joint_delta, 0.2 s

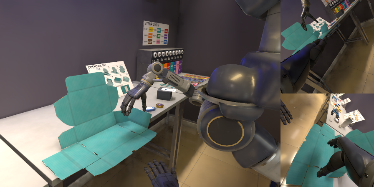R joints 29 65 -57 85 83 -83 -33, 503 -45 1015, 3 9 -100, 19 98 9, 96, tips 16 -12 123, 21 106 124, 4 107 126, -13 107 122, -28 104 102. L joints 14 -55 19 125 -94 65 81, 230 138 842, 36 -30 -88, -67 57 -47, 29, tips 56 -104 74, 27 -143 97, 4 -153 102, -18 -145 97, -40 -123 85. Torso joints 580. Base. Camera 25 592 1368, 55 -77 -31, -80 -59 4

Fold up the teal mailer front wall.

R497501499498499501501500t500500500i500500500m500500500r500500500l500501499 L498504504498501503503499t500499500i500500501m500500500r500500500l500500500 B519538455
